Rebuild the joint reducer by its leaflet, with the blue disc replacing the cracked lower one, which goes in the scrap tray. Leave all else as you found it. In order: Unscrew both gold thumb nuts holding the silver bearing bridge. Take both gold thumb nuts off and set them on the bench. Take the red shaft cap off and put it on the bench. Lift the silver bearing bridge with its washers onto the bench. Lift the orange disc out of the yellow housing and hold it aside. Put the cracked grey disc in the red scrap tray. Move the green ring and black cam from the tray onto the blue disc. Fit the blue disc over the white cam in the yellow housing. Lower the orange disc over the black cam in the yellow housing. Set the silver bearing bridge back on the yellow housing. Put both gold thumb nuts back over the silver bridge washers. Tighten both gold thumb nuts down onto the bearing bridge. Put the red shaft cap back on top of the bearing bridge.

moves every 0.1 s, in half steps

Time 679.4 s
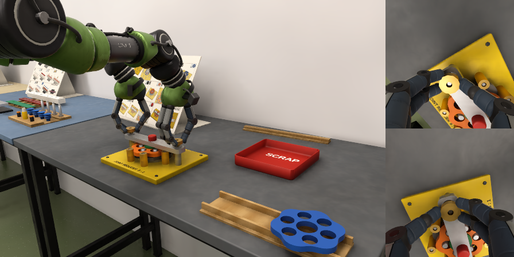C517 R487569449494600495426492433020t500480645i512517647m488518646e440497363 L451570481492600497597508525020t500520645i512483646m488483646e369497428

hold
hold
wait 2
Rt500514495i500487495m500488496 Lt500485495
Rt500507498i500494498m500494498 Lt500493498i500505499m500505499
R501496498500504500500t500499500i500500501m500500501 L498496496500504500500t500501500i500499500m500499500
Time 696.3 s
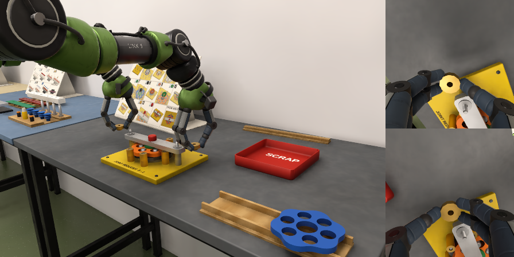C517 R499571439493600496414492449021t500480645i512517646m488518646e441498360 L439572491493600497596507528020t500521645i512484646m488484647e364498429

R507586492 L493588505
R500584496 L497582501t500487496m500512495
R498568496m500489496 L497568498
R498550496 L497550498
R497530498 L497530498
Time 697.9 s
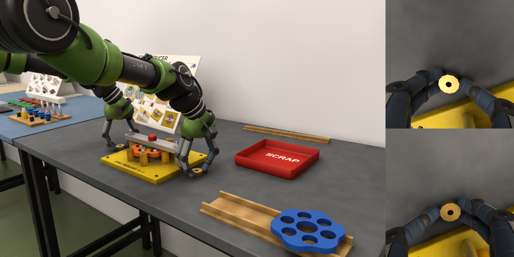C517 R499587439494600496414493450026t500478645i512520646m488520647e445496365 L439587492494600498596506528024t500522644i512481647m488480647e368496433

R501494498t500492500i500509500m500509500 L499498497t500508500i500492499m500493499
R501474498t500490500i500508500 L499478497t500509501i500491499m500492499
R498450499t500494500 L499456497t500509501i500494500m500495500
R498424499t500498500i500503500 L498430499t500503501i500498500
R494408494 L498414496t500498500
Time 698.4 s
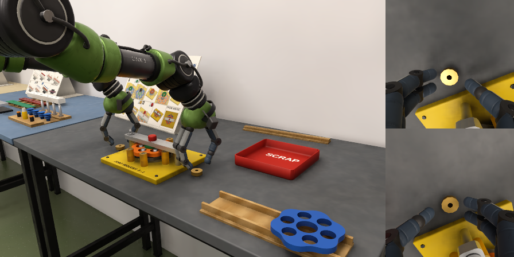C517 R500579439494600497414493450042t500469645i512528647m488528647e443497362 L439581492494600498596507527040t500531645i512473646m488473646e366497431

R488400480 L505404491500506500500
R475402458501500498500 L516404479500516500500t500497500
R456426424502500497500 L545420457501538498500
R437454393503500495500 L572444433500558496500
R424478370502500492500 L594468411500576496500
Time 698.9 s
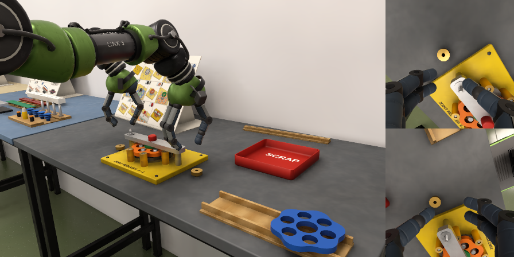C517 R493564427496600498413496450042t500469645i512529647m488529647e435501349 L446565485495600500600505507037t500527645i512473646m488473646e365498428

R422490366504500493500 L604484401499584493500
R432496381503500495500 L604492401498584492500
R447500408502500497500 L598496408496578491500
R466500442 L579500425497564494500
L558504446496548495500
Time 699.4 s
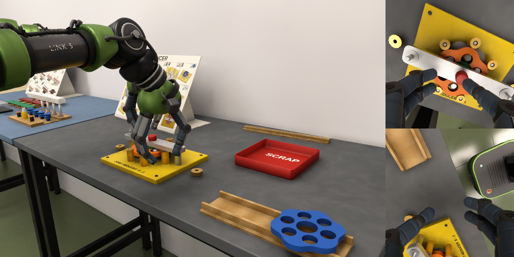C517 R482563408500600500413500450042t500469645i512529647m488529647e420501327 L466564467499600501590501456037t500527645i512473646m488473646e377494430

L535504467
L516502484498514499500
hold
hold
hold
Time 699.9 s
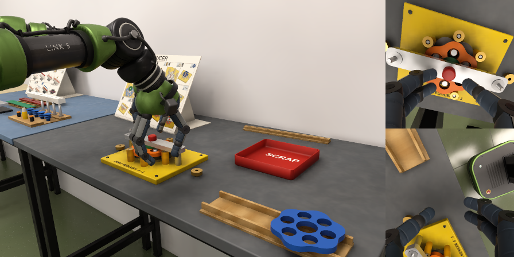C517 R481563407500600500413500450042t500469645i512529647m488529647e419501326 L469565464499600500585500448037t500527645i512473646m488473646e381492431

hold
L497512501
L497526501499500497500
L497536501
L497538501
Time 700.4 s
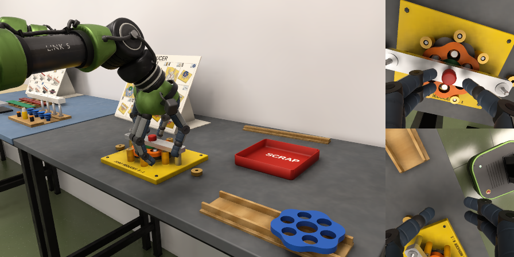C517 R482563407499600500413499450042t500469645i512529647m488529647e420501326 L469569465500600500585500448037t500527645i512473646m488473646e381492432

L498526499
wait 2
L498500499
Lm500501500
hold
Lt500496500i500504500m500504500
Lt500495500m500505500
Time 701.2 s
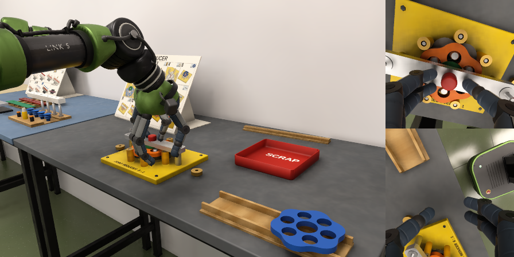C517 R481563407500600500413499450042t500469645i512529647m488529647e420501326 L469571465500600500585499448035t500526645i512474646m488474646e382491432

Li500504500
Lt500495500i500504500m500504500
Lt500495500i500504500m500504500
Li500504500m500504500
Lt500495500i500504500m500504500
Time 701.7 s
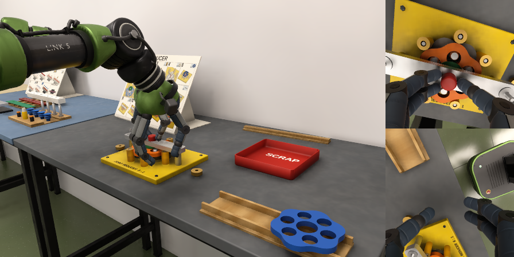C517 R482563407499600500413499450042t500469645i512529647m488529647e420501326 L469571465501600500585499448022t500519645i512480646m488480646e382491432

Lt500495500i500504500m500504500
Lt500500501i500504500m500504500
Lt500501500i500504500m500504500
L496502500t500494498i500504499m500504499
Lt500480491i500513495m500513495
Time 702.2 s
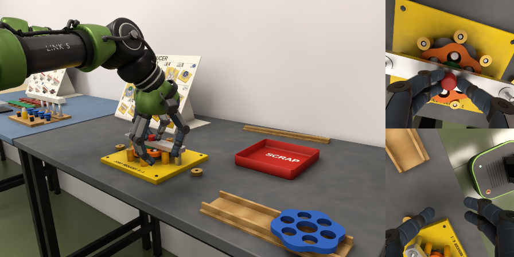C517 R481563407500600500413499450042t500469645i512529647m488529647e420501326 L469571465501600500585499448017t500518646i512484647m488484647e382491432

Lt500468483i500521490m500522490
Lt500466479i500524488m500524488
L496498500t500467480m500524488
L496490500t500469482i500525488m500525488
L496482500
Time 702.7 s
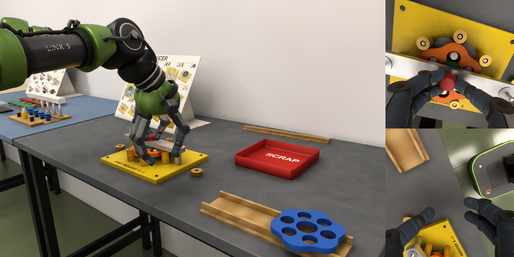C517 R482563407499600500413499450042t500469645i512529647m488529647e420501326 L469571465501600500585499448012t500514644i512485646m488485646e382491432

L496470500
L497462501
L498468499
hold
hold
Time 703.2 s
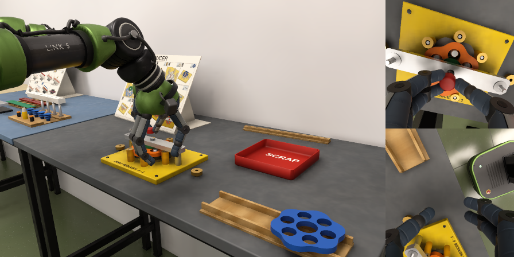C517 R481563407500600500413499450042t500469645i512529647m488529647e420501326 L469566465501600500585499448012t500514644i512485646m488485646e380492431

hold
hold
L483492506500502500500t500472485i500523489m500523489
L464488514500504500500t500477489i500519492m500519492
L431490528500506500500t500480491i500516493m500516493
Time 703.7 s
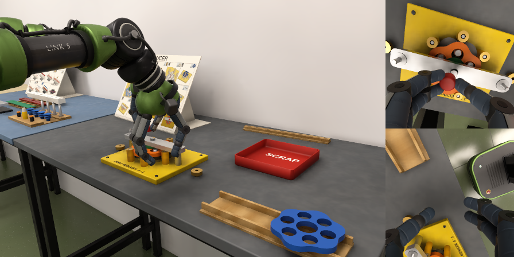C517 R482563407499600500413499450042t500469645i512529647m488529647e420501326 L466565466501600500585499447013t500515644i512485646m488485646e379493431

L402494539500508500500t500483493i500514494m500514494
L378496548502510501500t500485494i500513495m500513495
L367498553502512501500t500486495i500512495m500512495
L361502555501514503500t500487495
L366508555499514502500i500511496m500511496
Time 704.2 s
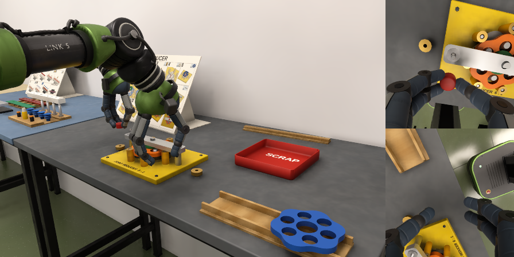C517 R481563407499600500413499450042t500469645i512529647m488529647e420501326 L442564476501600500580500441014t500515645i512485646m488485646e365497429

R498500499 L385530545499512502500t500487495i500510496m500510496
L411554535t500488496
L444574521
L469582510502502501500
L487584502502502501500i500509497
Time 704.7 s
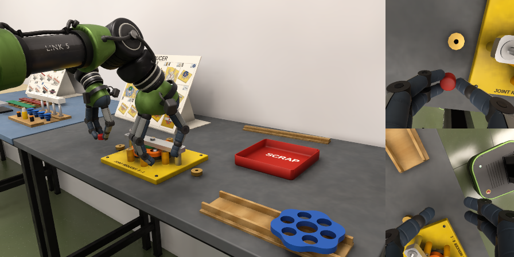C517 R481563407500600500413500450042t500469645i512529647m488529647e420501326 L428576482500600500578500437014t500516645i512485646m488485646e360499429

L494578499t500488496
L498564499
L498548499
L498528499
hold
